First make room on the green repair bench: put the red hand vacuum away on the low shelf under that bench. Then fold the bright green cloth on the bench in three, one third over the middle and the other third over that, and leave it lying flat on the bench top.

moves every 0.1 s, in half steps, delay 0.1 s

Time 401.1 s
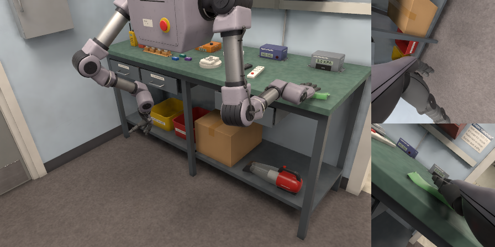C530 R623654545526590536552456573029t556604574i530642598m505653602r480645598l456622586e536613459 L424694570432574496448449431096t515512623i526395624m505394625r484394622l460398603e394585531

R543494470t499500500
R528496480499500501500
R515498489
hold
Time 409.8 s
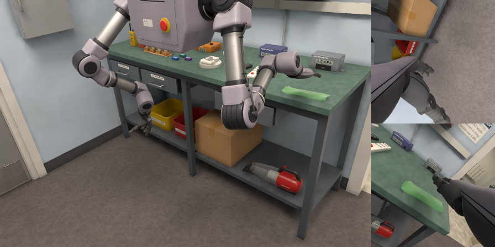C530 R610629529516597517567477570030t556604575i530643597m505653602r480645598l456622586e534607444 L425694569432574496448449431096t515512623i526395624m505394625r484394622l460398603e394585531

hold
R500520508503494497500
R500544518507490493500
R501566526512484489500
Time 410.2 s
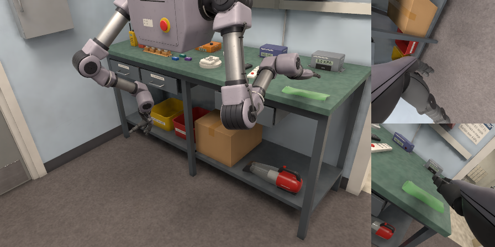C530 R610632531517597518565475572030t556604575i530643597m505653602r480645598l456622586e534607444 L425694569432574496448449431096t515512623i526395624m505394625r484394622l460398603e394585531

R500574530515482489500
R500574527515480489500
R500566524513482491500
R501558516509490492500
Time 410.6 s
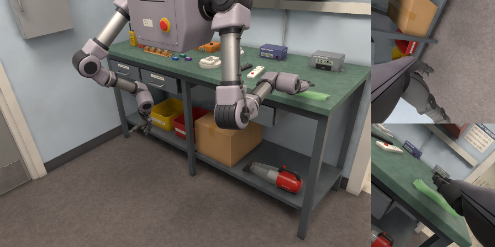C530 R610647537521593530553464577030t556604575i530643597m505653602r480645598l456622586e529609448 L424694570432574497448449431096t515512623i526395624m505394625r484394622l460398603e394585531

R501550510504496496500
R498542504
R500534500
R501522499
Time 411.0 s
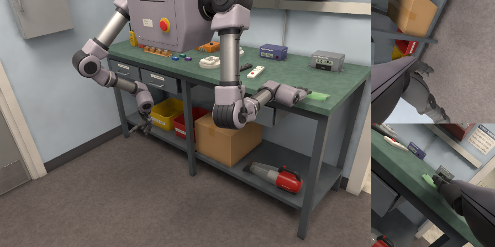C530 R610657539522592533549460577030t556604575i530643597m505653602r480645598l456622586e528610451 L424694570432574497448449431096t515512623i526395624m505394625r484394622l460398603e394585531

hold
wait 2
R500502500
R500508500
R500512500
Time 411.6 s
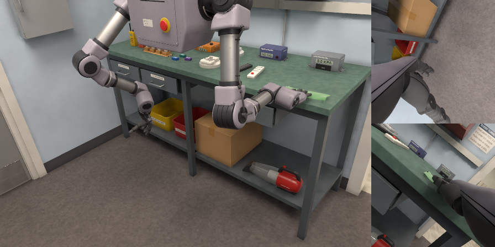C530 R610659539522592533549460577030t556604575i530643597m505653602r480645598l456622586e528610452 L425694570432574496448449431096t515512623i526395624m505394625r484394622l460398603e394585531

R499512499
R499512499
R499514499
R499516499
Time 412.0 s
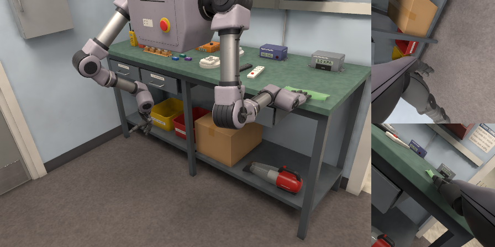C530 R610661539522591534549460577030t556604575i530644596m505655601r480645597l456622586e528610452 L425694570432574496448449431096t515512623i526395624m505394625r484394622l460398603e394585531

R499516499m500497502
Ri500498503m500496504
Rr500497504
R497510497i500497504m500495506
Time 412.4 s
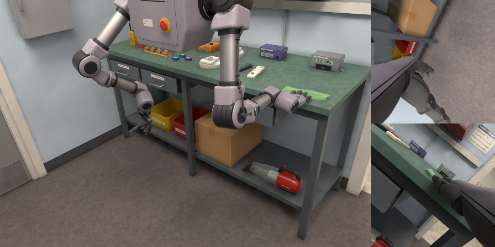C530 R610662539524591535549458577032t556604575i531645594m505656598r480647595l456622586e528610452 L425694570432574497448449431096t515512623i526395624m505394625r484394622l460398603e394585531

Ri499496505r500496505
Rm500494507r501495505
Ri499495505m500494507
Rm500494507r501495505
Ri499495505m500493507
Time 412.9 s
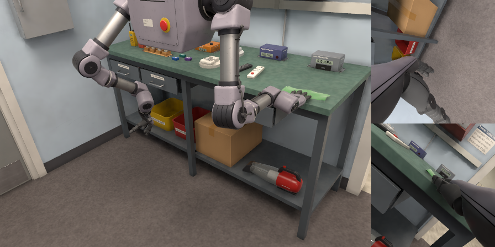C530 R610662539524590535549457576031t556604575i530644596m505655600r480646596l456622586e528610452 L425694570432574496448449431096t515512623i526395624m505394625r484394622l460398603e394585531

Rm500493508
R496512496r501495505
R496494496i499496505
R496470496m500493508r501496505
R496446490493502507500
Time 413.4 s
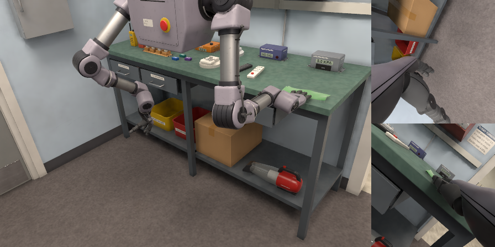C530 R610661539524591535549458576029t556604575i530642598m505653602r480643598l456622586e528610452 L425694570432574497448449431096t515512623i526395624m505394625r484394622l460398603e394585531

R498424483491508508500i500501499m500499501r500501500
R496416474490514509500i500503497m500504495r500503497
R495414467487518512500i500503497m500505494
R493424466487518512500i500502498
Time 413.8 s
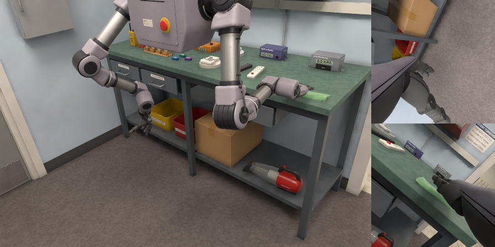C530 R609647535521594529555465576027t556604575i530641599m505649606r480643600l456622586e528608447 L425694570432574496448449431096t515512623i526395624m505394625r484394622l460398603e394585531

R495430467485516511500m500502498r500501499
R493444474488512508500
R495460483493510507500
R499480490496506504500
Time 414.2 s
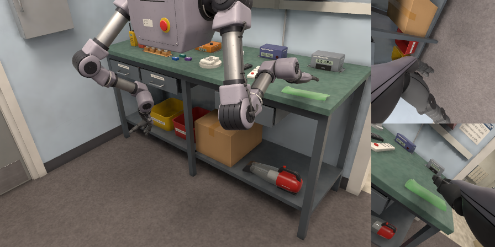C530 R608632528516597518566476572030t556604575i530643597m505653602r480645598l456622586e532605441 L425694570432574496448449431096t515512623i526395624m505394625r484394622l460398603e394585531

R499492496
hold
hold
hold
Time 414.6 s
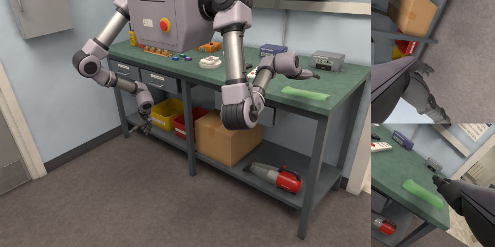C530 R607630527515598516568478570030t556604575i530643597m505653602r480645598l456622586e533605440 L424694570432574496448449431096t515512623i526395624m505394625r484394622l460398603e394585531

hold
hold
hold
hold
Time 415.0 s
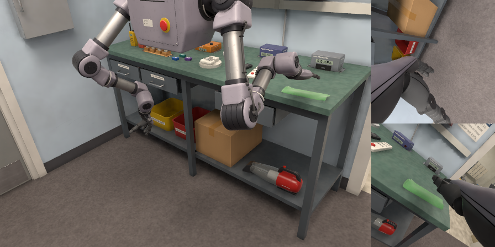C530 R607630527515598516568478570030t556604575i530643597m505653602r480645598l456622586e533605440 L425694570432574496448449431096t515512623i526395624m505394625r484394622l460398603e394585531

hold
hold
hold
